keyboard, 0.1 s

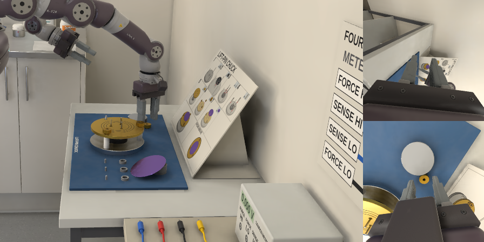R -64 595 1604, 1 100 1, 76 -1 65, 40. L -296 481 1873, 89 45 -8, 45 -89 -3, 30. Base. Camera 642, 3 35 94, 100 -8 0

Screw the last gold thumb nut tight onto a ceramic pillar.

R> f7
